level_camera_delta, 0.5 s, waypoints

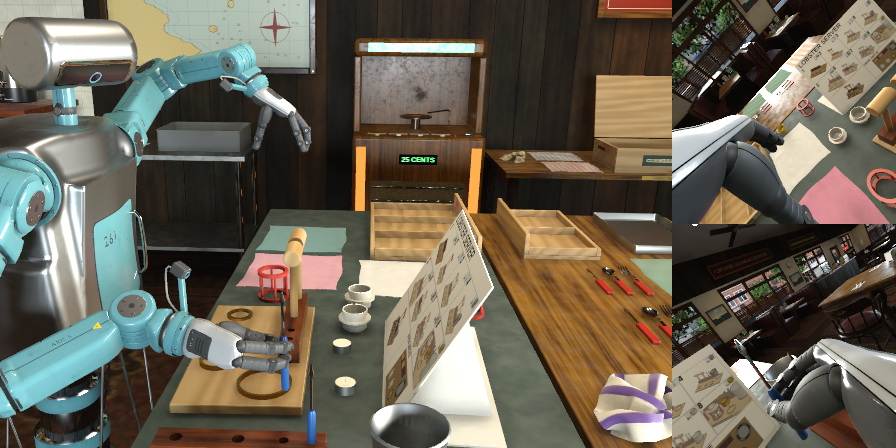R -77 440 837, 88 26 40, 42 0 -91, 7, tips 15 35 124, 21 56 125, 4 57 125. L -131 248 1484, 0 100 0, -99 0 16, 96, tips 15 12 123, 21 -106 124, 4 -106 125. Base. Camera 601, 0 28 96, 100 -1 0

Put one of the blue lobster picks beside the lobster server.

R495501626501429500493t502512496i499493498m500496498 L500500500 B500500500
